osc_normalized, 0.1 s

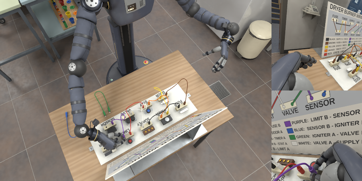R 639 -397 46, -1 80 -60, 100 -3 -6, 0, tips 14 36 124, 17 57 125, 7 45 63, -10 43 57, -22 42 51. L 538 236 140, -16 -79 -59, -96 25 -9, 96, tips 15 12 123, 21 -106 124, 4 -106 125, -13 -107 122, -28 -104 102. Camera 941 -442 1131, -42 20 -89, 51 86 -4

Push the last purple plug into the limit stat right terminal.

[0.000, 0.000, 0.000, 0.000, 0.000, 0.000, 1.00, 0.000, 0.000, 0.000, 0.000, 0.000, 0.000, 0.000, 0.000, 0.000, 0.000, 0.000, 0.000, 0.000, 0.000, 0.000, 0.000, 0.000, 0.000, 0.000, 0.000, 0.000, -1.00, 0.000, 0.000, 0.000, 0.000, 0.000, 0.000, 0.000, 0.000, 0.000, 0.000, 0.000, 0.000, 0.000, 0.000, 0.000]
